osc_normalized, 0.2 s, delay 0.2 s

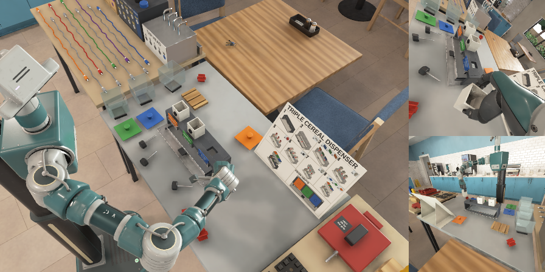R 566 -109 194, 1 -1 -100, 30 95 -1, 52, tips 15 14 124, 23 81 125, 6 80 125, -10 43 56, -22 41 51. Base. Camera 351 -659 1320, 16 56 -82, 96 -27 0

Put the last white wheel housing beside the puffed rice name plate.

[0.034, 0.213, 0.072, -0.006, 0.006, -0.246, 0.23, -0.006, -0.051, 0.025, 0.003, 0.025, 0.006, 0.000, 0.026, 0.013, 0.000, 0.000, 0.000, 0.000, 0.000, 0.000, 0.000, 0.000, 0.000]
